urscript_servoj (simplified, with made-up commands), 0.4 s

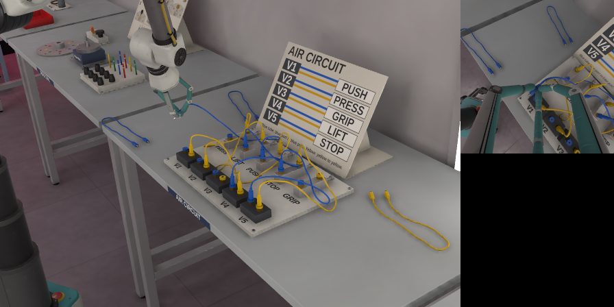R joints -5 123 -57 124 -62 -7 -91, 353 -455 156, 50 8 -86, -12 -98 -16, 5, tips 0 -12 198, 6 6 197, -3 6 197. Torso joints 519. Base. Camera -1042 -1351 902, 78 41 -48, 43 -90 -7
servoj([-0.0803, 2.1381, -0.9863, 2.1627, -1.0888, -0.1282, -1.5842])
rq_move(248)
set_thumb([0.000, -0.012, 0.198])
set_index([0.006, 0.006, 0.197])
set_middle([-0.003, 0.006, 0.197])
set_torso([0.519])
set_base([0.000, 0.000, 0.0000])

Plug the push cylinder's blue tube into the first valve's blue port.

servoj([-0.3894, 2.1069, -1.0223, 2.3363, -0.8618, -0.8634, -1.8436])
rq_move(229)
set_thumb([0.000, 0.011, 0.190])
set_index([-0.016, -0.010, 0.186])
set_middle([0.017, -0.010, 0.185])
